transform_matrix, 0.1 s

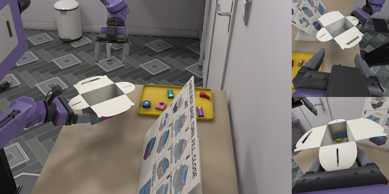R 404 -52 124, 73 59 -35, 63 -78 0, 77. L 445 147 208, -3 -75 -66, -99 9 -7, 94. Base. Camera 706 -917 837, -10 80 -59, 99 12 0
right matrix: 0.271 0.631 0.727 0.404 0.222 -0.776 0.590 -0.052 0.937 0.001 -0.350 0.124; gripper: 0.077
left matrix: -0.111 -0.993 -0.026 0.445 -0.654 0.093 -0.751 0.147 0.748 -0.066 -0.660 0.208; gripper: 0.094
base: 0.000 0.000 0.000

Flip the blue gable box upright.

right matrix: 0.301 0.464 0.833 0.404 0.164 -0.886 0.434 -0.045 0.939 0.007 -0.343 0.110; gripper: 0.075
left matrix: -0.215 -0.976 -0.031 0.449 -0.755 0.186 -0.629 0.128 0.620 -0.111 -0.777 0.206
